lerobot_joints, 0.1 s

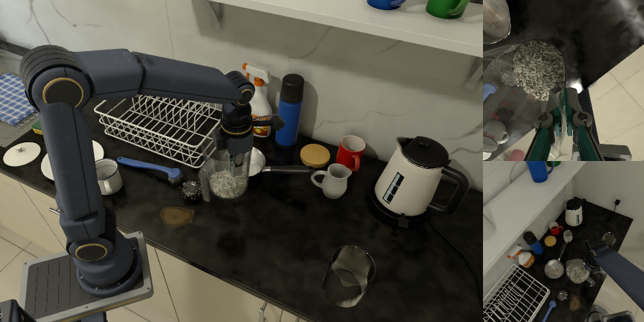R joints 4 4 19 115 3 61 11, 424 94 1107, 0 7 -100, 4 -100 -7, 3. Camera 257 -434 1700, 23 66 -72, 95 -32 1
{"j1.pos": 4.4, "j2.pos": 3.7, "j3.pos": 19.4, "j4.pos": 114.6, "j5.pos": 2.9, "j6.pos": 60.9, "j7.pos": 11.0, "grip.pos": 3}

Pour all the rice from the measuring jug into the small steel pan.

{"j1.pos": 1.6, "j2.pos": 1.3, "j3.pos": 20.9, "j4.pos": 115.2, "j5.pos": 3.7, "j6.pos": 61.7, "j7.pos": 25.6, "grip.pos": 0}
